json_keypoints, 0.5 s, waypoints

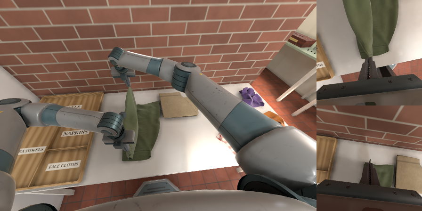R 766 128 1047, 34 0 -94, 0 -100 -1, 2. L 359 137 950, 0 -1 -100, -8 -100 1, 3. Base. Head -7 51. Camera 132 -5 1570, 63 -7 -78, -11 -99 0
{"right": {"points": [724.4, 127.7, 1160.0, 765.7, 139.3, 1047.4, 765.6, 117.1, 1047.3]}, "left": {"points": [358.8, 138.0, 1069.7, 357.6, 125.8, 949.8, 359.6, 148.9, 949.7]}, "base": [0.0, 0.0, 0.000], "head": [-0.114, 0.884]}

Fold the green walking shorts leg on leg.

{"right": {"points": [724.3, 129.8, 1161.9, 765.9, 141.0, 1049.4, 765.8, 120.0, 1049.3]}, "left": {"points": [358.8, 139.1, 1070.7, 357.2, 127.1, 950.7, 359.4, 150.1, 950.6]}, "base": [0.1, -0.2, 0.000]}
